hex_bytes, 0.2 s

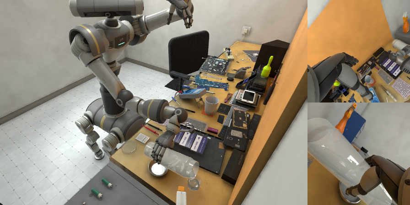R 33 664 472, -16 90 -40, -59 -42 -69, 65, tips 16 1 104, 16 81 105, 3 77 106, -11 78 102, -24 80 90. L 103 208 843, 0 100 0, -80 0 60, 81, tips 13 10 103, 18 -89 104, 3 -89 105, -11 -90 102, -24 -88 86. Camera 744, -1 61 79, 100 2 0

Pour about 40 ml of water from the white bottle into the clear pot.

8008008008008008005E3800800800800800800800800800800800800800800800800800800800800800000800800800800800800800800800800800800800800800
